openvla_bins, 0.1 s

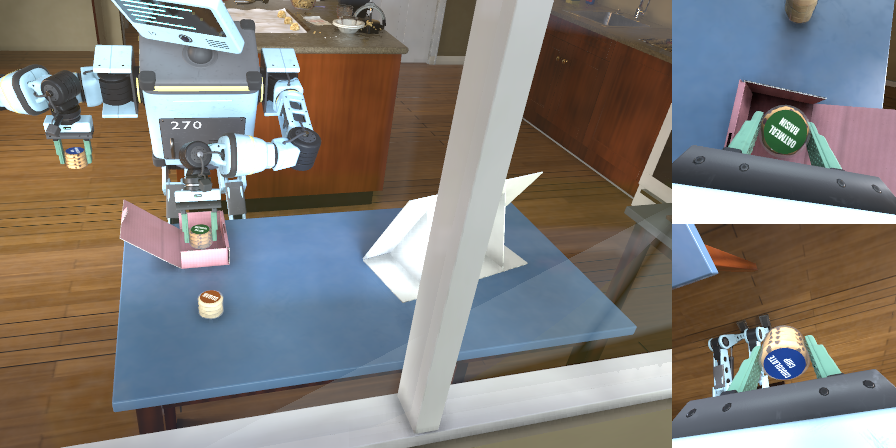R -710 -179 1548, -10 78 61, -97 5 -22, 58. L -346 34 1448, 4 99 9, -97 7 -24, 57. Base. Camera 882, 8 -84 -53

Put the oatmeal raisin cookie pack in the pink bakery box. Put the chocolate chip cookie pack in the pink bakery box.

128 128 128 128 128 128 129 128 134 132 128 128 128 127 128 128 128
